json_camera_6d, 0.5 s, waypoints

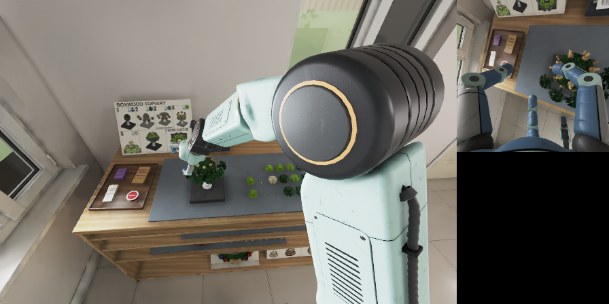R -162 22 693, -45 26 86, 81 52 26, 74, tips 0 -45 146, 39 22 147, -39 22 146. Base. Head -20 42. Camera 1526, 0 -74 -67
{"arm": {"position": [-0.162, 0.022, 0.693], "rotation": [0.381, -0.810, 0.445, 0.810, 0.525, 0.261], "gripper": 0.074, "thumb": [0.000, -0.045, 0.146], "index": [0.039, 0.022, 0.147], "middle": [-0.039, 0.022, 0.146]}, "base": [0.000, 0.000, 0.000], "head": [-0.349, 0.734]}

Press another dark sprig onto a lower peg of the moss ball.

{"arm": {"position": [-0.134, 0.000, 0.706], "rotation": [0.333, -0.671, 0.663, 0.884, 0.466, 0.028], "gripper": 0.092, "thumb": [0.000, -0.054, 0.147], "index": [0.047, 0.027, 0.147], "middle": [-0.047, 0.027, 0.146]}, "base": [0.000, 0.000, 0.000], "head": [-0.346, 0.735]}
